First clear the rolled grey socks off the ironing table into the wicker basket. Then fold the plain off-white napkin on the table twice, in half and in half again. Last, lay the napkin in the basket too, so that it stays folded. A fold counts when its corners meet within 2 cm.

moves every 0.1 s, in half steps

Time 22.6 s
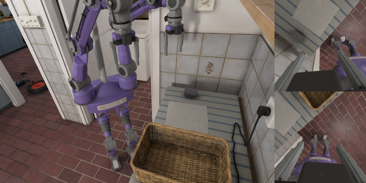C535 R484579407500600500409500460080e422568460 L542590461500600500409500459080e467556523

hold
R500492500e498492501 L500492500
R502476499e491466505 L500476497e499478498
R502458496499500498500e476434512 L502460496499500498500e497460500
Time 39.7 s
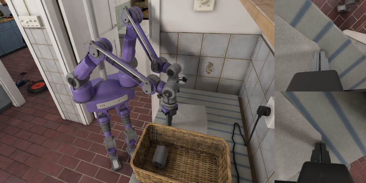C535 R532678413501600501410501456002e448574453 L545678459501600499457501590002e490548503

R501506502 L502504499
R497502503 L497502500
R485498507 L484498503
R469494510 L469494510
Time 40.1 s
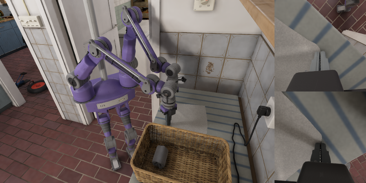C535 R530678414501600501410501455002e447573454 L543678460501600499457501590002e489548504

R453492515 L453492515
R443494519 L443492519
R441498520 L441496520
R446500519 L447500520
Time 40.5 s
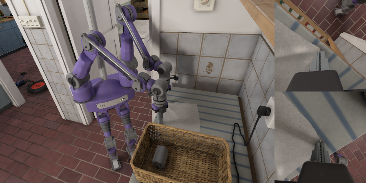C535 R519677418502600501411502455002e440565456 L531676464501600499457501590002e481546510

R460500515 L460502515
R476496509 L476498509
R497482500501504502500 L498482501500496503500
R513466494501510502500 L515464496500490503500
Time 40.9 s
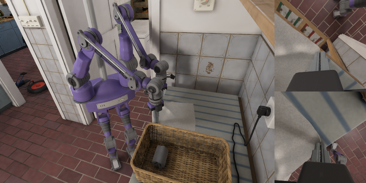C535 R515674419501600501410502457002e436562458 L528674465500600499455501589002e477545514

R525458492503518500500 L524456491498482504500
R528456493504524499500 L528456490498476507500
R531460490506532498500 L532458489499468508500
R534464488506538498500 L537462488499462508500
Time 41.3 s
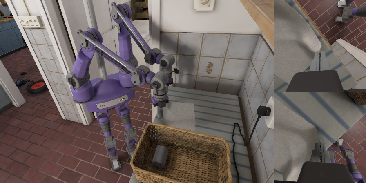C535 R521665417502600505403503477002e436562458 L534664463496600497438499578002e474545517

R538468487507544499500 L538466487498456510500
R540472488508548501500 L540470485499452511500
R541476487508552501500 L543476486500448513500
R543480486510554500500 L544480484501446514500
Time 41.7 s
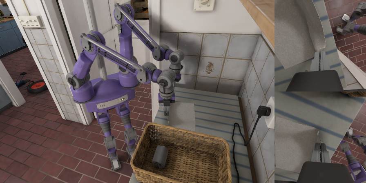C535 R530659414504599509401503513002e440566456 L543658460488599494414493551002e478545514

R544486484511556501500 L544486484503444516500
R541492487510552502500 L543492486503448516500
R526496491507534502500 L528496490502468509500
L510498497501488504500
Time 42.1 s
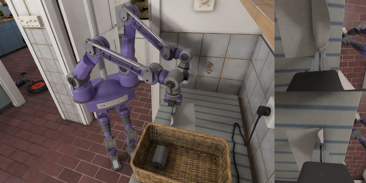C535 R537657412506599514410499543002e444571452 L550657457482598491404484523002e485547509

hold
L498500501
hold
hold
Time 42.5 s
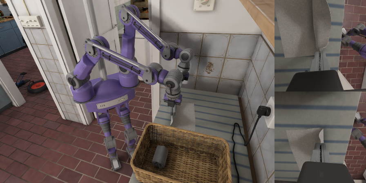C535 R537657412507599514410500543002e444571452 L550656457481598491404484523002e486547509

hold
hold
hold
R521502493504522502500 L519502495502478506500
R541504487507544502500 L540504488506454513500
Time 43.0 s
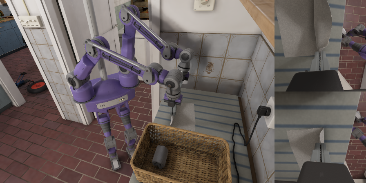C535 R538657412507599515412499548002e446572452 L551656457480598490403482517002e487547508

R550508485510552502500 L548510483507448518500
R548512486511550504500 L545514486507450518500
R545518486511544504500 L542518488506454516500
R542522488508538504500 L540522488507460515500
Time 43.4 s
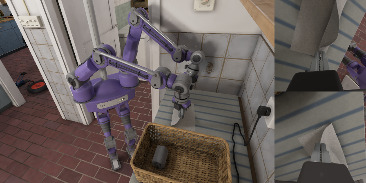C535 R548660408510598519435492576002e453583448 L561659454472595486407470480002e499551502

R541528490507532502500 L540528488507468512500
R541532490506526501500 L537534488506474511500
R535536489506518501500 L534538490502482509500
R531540490503512500500 L529540491501488507500
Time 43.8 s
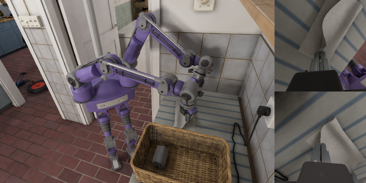C535 R557666406513597521451487586002e459595445 L569666451467593484416464461002e511557498

R528544493 L525544492
R523546494499500498510 L521546493500498500510
R513528494 L516528497
R506506495499500498526 L508506501500500500526
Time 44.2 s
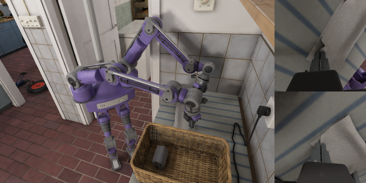C535 R561675405513597521453487587006e463606443 L574675450466593483417462458004e518562495

R505492491497502497500 L509494505
R507490486498502494525 L514490507500500500526
R510492481496500493500 L518490509
R510492481496500493500 L519490510
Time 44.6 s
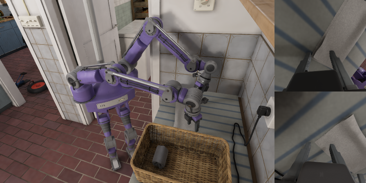C535 R563673402517597519453491588045e463607443 L576673451466593483417462458045e519563496

R505488488498500494500 L514488507
R499482496499500496504 L505484503
R494472502 L503474503500500497500
R491462505500502500506 L505466503502500496506
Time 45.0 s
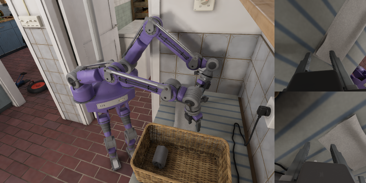C535 R563669400520596518453493588049e461603443 L578669453467593484417463458045e518562497

R489456509 L507468505507496489500
R489460512500500500505 L504476507513492479514
R492470512 L499488508517490470500
R493482511 L498500507519490466503
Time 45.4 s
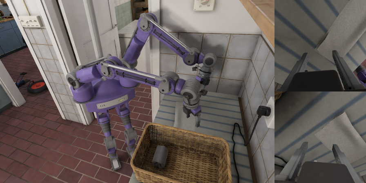C535 R561661402520596518454493588060e459596444 L579664454480598490415478452059e510556498

R497492505 L498508504517492470500
L498508504512494477500
L500506503505496488500
L500502500502498496500
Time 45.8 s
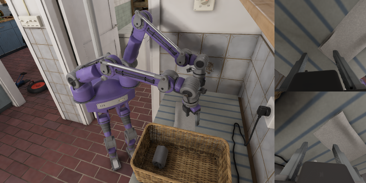C535 R561660403520596518453493588060e458594445 L579665455498600499416497446062e504554499

hold
hold
R499502506497488500500 L494498508500510500500
R499504514493474501500 L487496519497522500496
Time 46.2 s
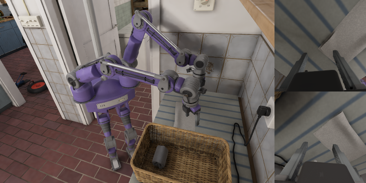C535 R561660403520596518451494587060e458594445 L579665455498600499414498448062e503553499

R499508527487456497500 L477490535494538499500
R498514535483436496500 L467486548493554498495
R497518544480418498500 L457482561493570495500
R497518549477406498500 L453482565492578494496
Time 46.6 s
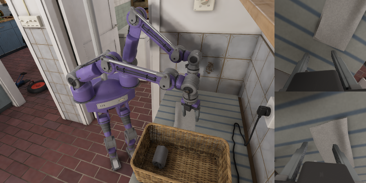C535 R560663411514598514418504557060e459591449 L572663465499600495401498484053e495549506

R496518552479400499500 L457484561491574495500
R495520553480400501500 L464486553493564495500
R498520554484400503500 L472490539496548495500
R498520551485400504500 L483492524497530497500
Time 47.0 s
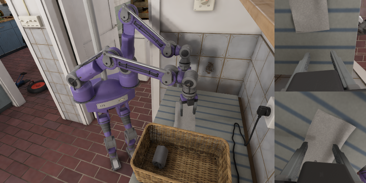C535 R559667422506600507401507485060e460588455 L564659476499599490405502531049e483546512

R497522544488410505500 L492496512500514500500
R498524538491426505500
R499528527493448504500
R498530517495468504500 L502500499500500500500
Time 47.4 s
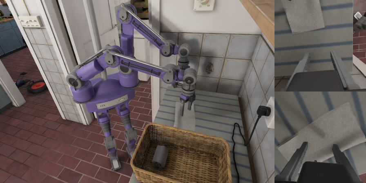C535 R559672430501600501424501435060e462587460 L563659478499599490407502537049e482546513

R499528508498484501500
R500524503
R500516500500500500500
R500512500500500500500
